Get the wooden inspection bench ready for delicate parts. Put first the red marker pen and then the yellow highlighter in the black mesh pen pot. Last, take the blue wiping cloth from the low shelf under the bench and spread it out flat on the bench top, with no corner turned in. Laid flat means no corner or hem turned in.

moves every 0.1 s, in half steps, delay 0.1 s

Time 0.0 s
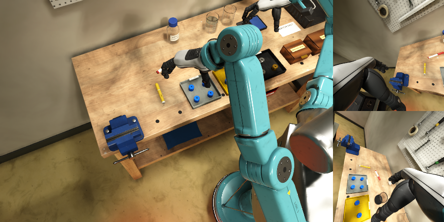C563 R578660416500600500407500537096t515488623i521606624m504606625e652662414 L507638343500600500593500463096t515512623i521394624m504394625e549635281

hold
Rm500498500
Ri498500500m500481499
Ri496500500m500456485
Ri495500500m501445462
Rm502460457
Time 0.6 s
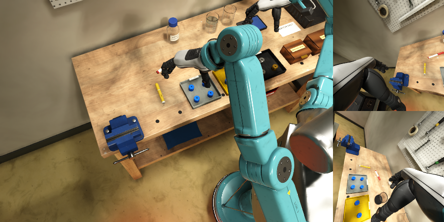C563 R578660416500600500407500537086t515488623i518605624m504571617e652662414 L507638343500600500593500463096t515512623i521394624m504394625e549635281

Ri498500500m502483470
hold
Rm500499493
Ri500499500m500500495
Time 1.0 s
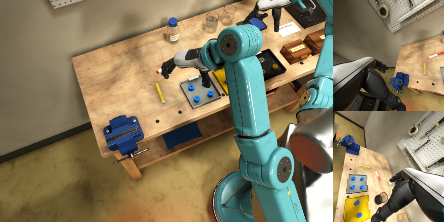C563 R578660416500600500407500537072t515488623i516605624m506544579e652662414 L507638343500600500593500463096t515512623i521394624m504394625e549635281

R499516510497500504500t500506501i500494501
R497542524494502510500t500511501i500489501
R488566536493504515500t500512501i500486501
R474582544489502517500t500513500i500486500
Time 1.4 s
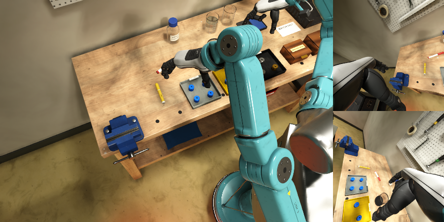C563 R577666420495600497407496538059t515496624i516596625m506544575e651668416 L507638343500600500593500463096t515512623i521394624m504394625e549635281

R462586543488502516500t500512500i500487500
R457584542488504516500t500513500i500488500
R450582539488504516500t500513500i500488500
R445580537487504514500t500511500i500495500
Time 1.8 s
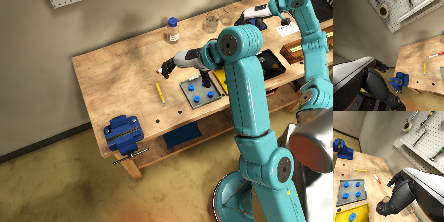C563 R568684429482598488409488540035t515511624i516579625m506544575e646693421 L507638343500600500593500463096t515512623i521394624m504394625e549635281

R441578534487504514500t500508500i500495500
R439578531490506515500t500502500i500495500m500500499
R438578529490506515500t501513497i501482496m500500497e487548489
R437576526489508513500t500500499i499499500m500499500
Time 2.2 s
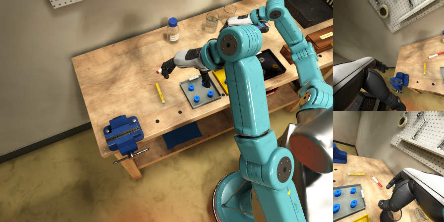C563 R555701435471594480412483545022t515520624i516571625m506544574e641708419 L507638343500600500593500463096t515512623i521394624m504394625e549635281

R434574525491510512500t500499501i499505501m500500501
R429572525492510511500
R427570524493512508500t500498501
R425566525494512506500
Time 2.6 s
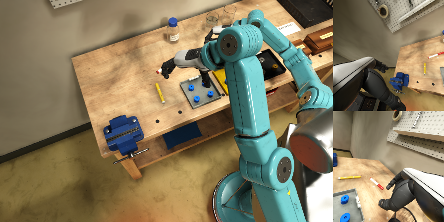C563 R540717441463590475417480552022t515521625i515572626m506544574e637716417 L507638343500600500593500463096t515512623i521394624m504394625e549635281

R421560527492514502500
R417556527493514499500
R412552527494516494500
R409548525492516490500
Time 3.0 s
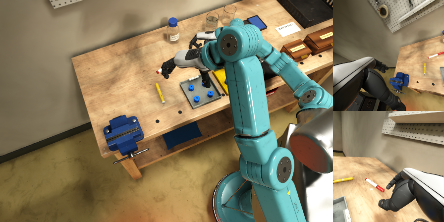C563 R522731446461588474422483560022t515521625i515572626m506544574e623721416 L507638343500600500593500463096t515512623i521394624m504394625e549635281

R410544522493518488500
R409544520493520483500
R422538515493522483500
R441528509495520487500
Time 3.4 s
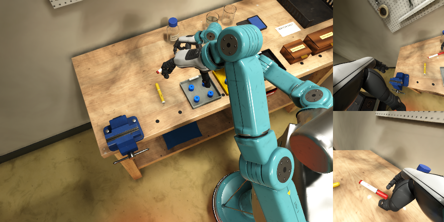C563 R503741451467590472429496571022t515521625i515572626m506544574e599719412 L507638343500600500593500463096t515512623i521394624m504394625e549635281

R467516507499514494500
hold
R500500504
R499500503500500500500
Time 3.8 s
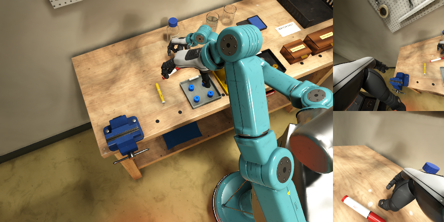C563 R497744452469591474435500576022t515521625i515572626m506544574e588715408 L507638343500600500593500463096t515512623i521394624m504394625e549635281

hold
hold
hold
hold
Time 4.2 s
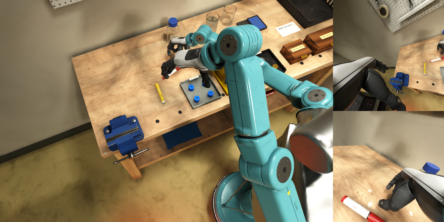C563 R497744452469591474435500576022t515521625i515572626m506544574e588714408 L507638343500600500593500463096t515512623i521394624m504394625e549635280

hold
R522506477500502500500
R539514454500504500500
R538526457
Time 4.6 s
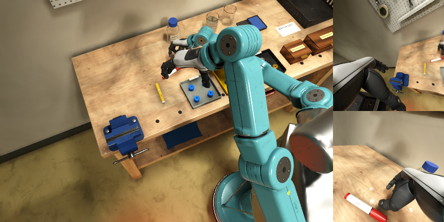C563 R500745448469591474436500577022t515521625i515572626m506544574e591717409 L507638343500600500593500463096t515512623i521394624m504394625e549635281

R523532471
R510524485
hold
hold
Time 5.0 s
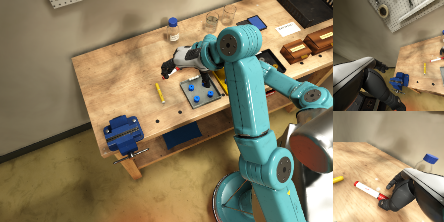C563 R504750443468591474436500577022t515521625i515572626m506544574e600724409 L507638343500600500593500463096t515512623i521394624m504394625e549635281

hold
R500500500
R500504500
R500510500
R500512500
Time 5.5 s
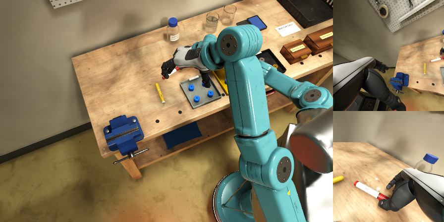C563 R504750443469591474436500577022t515521625i515572626m506544574e600724409 L507638343500600500593500463096t515512623i521394624m504394625e549635281

R500512500
R500512500
R500512500
R500512500
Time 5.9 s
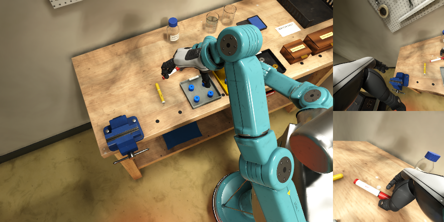C563 R504753443469591474436500577022t515521625i515572626m506544574e600725409 L507638343500600500593500463096t515512623i521394624m504394625e549635281

R500512500
R500512500
R500512500
R500500500
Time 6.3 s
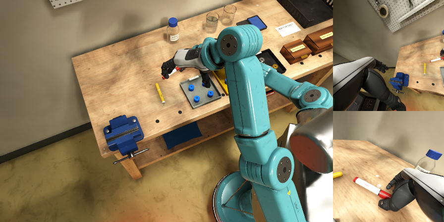C563 R504755443468591474436500577022t516521625i515572626m506544574e600726408 L507638343500600500593500463096t515512623i521394624m504394625e549635281

Rt499501500
hold
hold
hold
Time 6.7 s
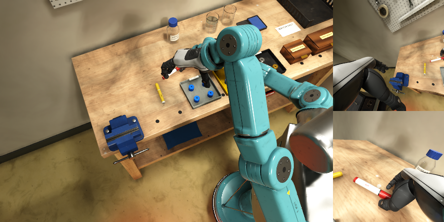C563 R504755443469591474436500577022t515521625i515572626m506544574e600726408 L507638343500600500593500463096t515512623i521394624m504394625e549635281

hold
Rt500506500i500494500
hold
Rt500506500i500494500
Rt500505500i500494500
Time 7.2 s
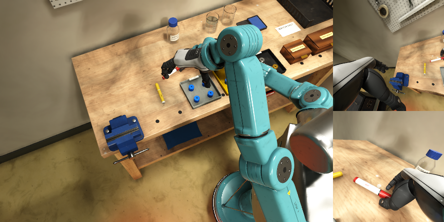C563 R504755443469591474436500577016t515525625i515568626m506544574e600726408 L507638343500600500593500463096t515512623i521394624m504394625e549635281

Rt499505500i500494500
Rt500505500i501494500
Rt500506500i501493500
Rt500506498i501493498
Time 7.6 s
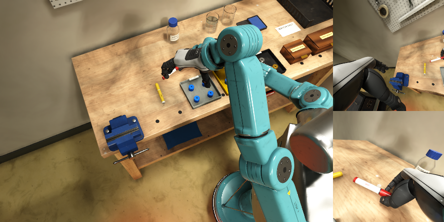C563 R504755443469591474436500577008t515530625i515562626m506544574e600726408 L507638343500600500593500463096t515512623i521394624m504394625e549635281

R499504498t501513495i502487495m500500497
Rt501514495i502486495
R499504498t501512496i502490496m500500497
Rt501513496i502489496m500500497
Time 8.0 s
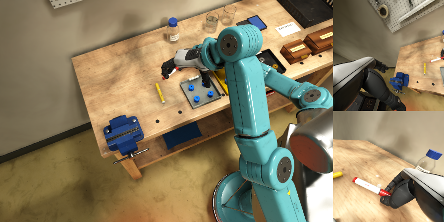C563 R504755443468591474436500577006t516531624i516560625m506544572e600726408 L507638343500600500593500463096t515512623i521394624m504394625e549635281

Rt501515495i502487495m500500497
Rt501517495i502485495m500500497
Rt501518494i502483494m500500497
Rm500500497
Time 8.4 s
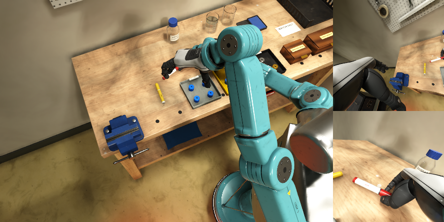C563 R504755443468591474436500577006t516531624i516560625m506544568e600726408 L507638343500600500593500463096t515512623i521394624m504394625e549635281

Rt502518494m500500497
Ri503485494m500500497
hold
R500488500503500496500m500501498
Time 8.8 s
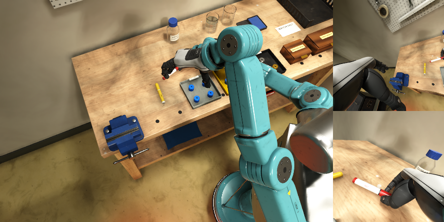C563 R504755443468591474436500577005t516532624i516559625m507544564e600726408 L507638343500600500593500463096t515512623i521394624m504394625e549635281

R501460502507500492500
R508432507514498488500t501515495i501487495
R526416518520494482500t501510498i500493498m500500499
R541416525522494479500t501509498i500494498
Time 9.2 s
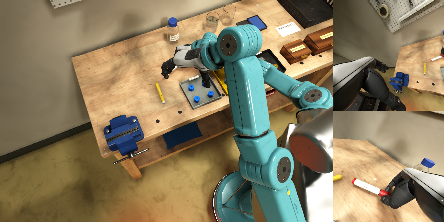C563 R506745444475595481435499576005t515532624i516559625m507545563e599722410 L507638343500600500593500463096t515512623i521394624m504394625e549635281

R551422531523494476500t501511497i501492497
R556428531525494475500t502512496i502489496
R556430531525494475500t502514496i502487496
R555432529525494475500t502515495i502486495
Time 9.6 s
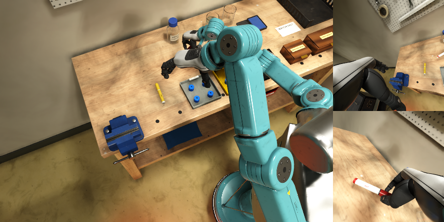C563 R518728452493600498432497573005t516532624i516560625m507545562e601713415 L507638343500600500593500463096t515512623i521394624m504394625e549635281

R552432528525494475500t502516495i503485495
R551436527528494476500t501511497i502490497
R550440525526494477500t501507498i501494498
R548446521525496475500
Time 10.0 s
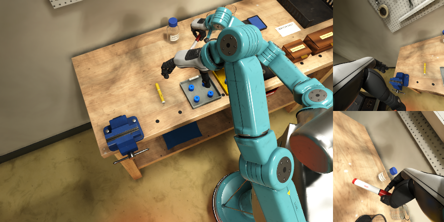C563 R530714458511598518428495569005t516532624i516560625m507545562e603704418 L507638343500600500593500463096t515512623i521394624m504394625e549635281

R547454520525496475500
R544462517525494475500t501507498
R544470517525494475500
R542476514525494475500
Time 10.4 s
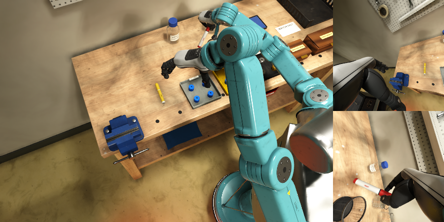C563 R541704463528589537424496565006t516532624i516560625m507545562e606699420 L507638343500600500593500463096t515512623i521394624m504394625e549635281

R541482512525494475500
R539486513526494477500
R538492511526494477500
R535494510522496479500
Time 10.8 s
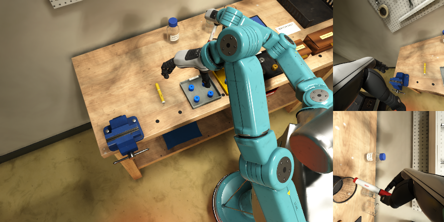C563 R550700467540573555421498561006t516532624i516560625m507545562e612697422 L507638343500600500593500463096t515512623i521394624m504394625e549635281

R527494508517498481500
R516498505511498487500
R507500501
hold
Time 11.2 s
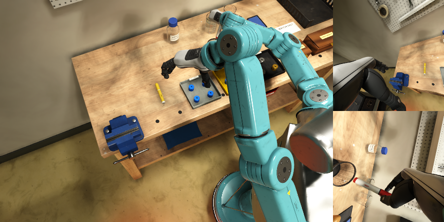C563 R555698468547561563419501559006t516532624i516560625m507545562e617697423 L507638343500600500593500463096t515512623i521394624m504394625e549635281

hold
hold
R500522504501500502500
R499544507
R496556502
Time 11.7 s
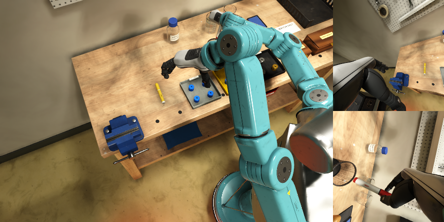C563 R556700469547562563419500559006t516532624i516560625m507545562e618697423 L507638343500600500593500463096t515512623i521394624m504394625e549635281

R493560492e513510499
R492560486
R493560488t501508498i501492498
R493560488t501509497i501491497
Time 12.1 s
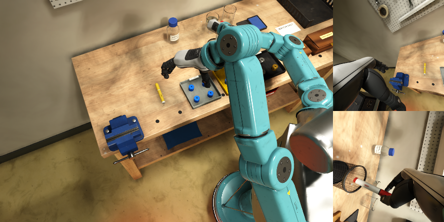C563 R554713468547561564419500559006t516532624i516560625m507545562e621700423 L507638343500600500593500463096t515512623i521394624m504394625e549635280

R494558489
R495546491t501508498i501492498
R496534493i501493498
R496528493
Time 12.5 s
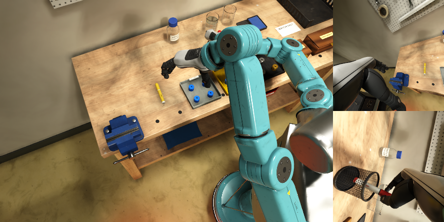C563 R553725465547561564419500559006t516532624i516560625m507545562e622704422 L507638343500600500593500463096t515512623i521394624m504394625e549635280

R497524495t500508498
R498514496
hold
hold
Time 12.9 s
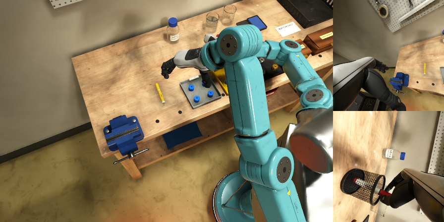C563 R553730464547561564419500559006t516532624i516560625m507545562e622706421 L507638343500600500593500463096t515512623i521394624m504394625e549635280

R500500500
Rt501506499i501494499
Rt500502500i500498500
Rt500499500i500501500
Rt500499500
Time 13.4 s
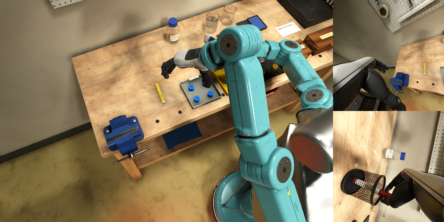C563 R553730464547562564419500559006t516532625i516561626m507545562e622706421 L507638343500600500593500463096t515512623i521394624m504394625e549635280

Rt500498499i500502499
Rt500498500i500502500
Rt500497500i500503500
Rt500498500i500503500m500500502
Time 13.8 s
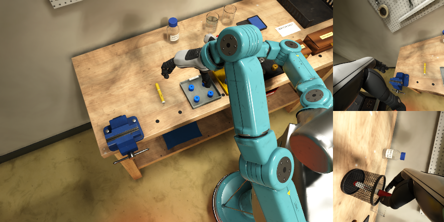C563 R553730464547562564419500559009t516530624i516563625m507545562e622706421 L507638343500600500593500463096t515512623i521394624m504394625e549635280

Rm500499507
Rm500499505
Ri500501500m500499507
Rm500500505
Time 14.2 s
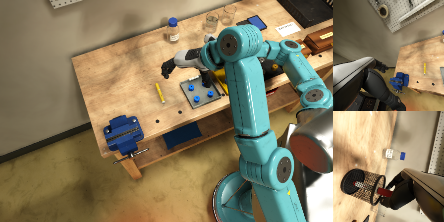C563 R553730464547562564419500559012t516528624i516566625m507544567e622706421 L507638343500600500593500463096t515512623i521394624m504394625e549635280

Rt499500500m500500505
hold
Rm499500502
hold
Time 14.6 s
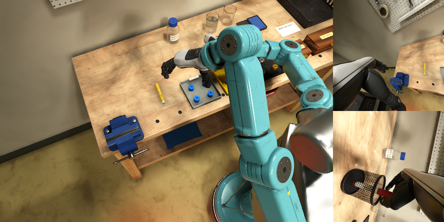C563 R553730464547562564419500559012t515528624i516566625m507543573e622706421 L507638343500600500593500463096t515512623i521394624m504394625e549635280

Rm500500501
R499492498t500495500i499505500
R494466494t500494500i499506500
R486442483500498500500
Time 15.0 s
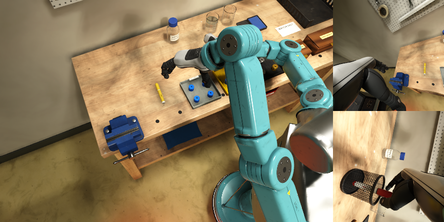C563 R552728464547562564419500559016t515525624i515569625m506543574e622705421 L507638343500600500593500463096t515512623i521394624m504394625e549635280

R472434465498492501500i500502500
R457446451496486502500
R444482439494478501500
R436512433491472500500e464506492
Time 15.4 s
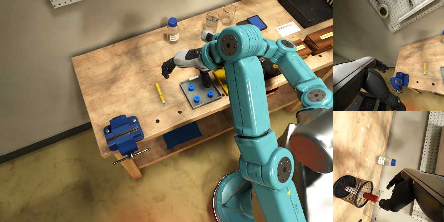C563 R545716456541563566415500552021t515522624i515572625m507543574e615704421 L507638343500600500593500463096t515512623i521394624m504394625e549635281

R434522429491470500500
R434522429491470500500
R433524427491470500500
R432524430492470502500
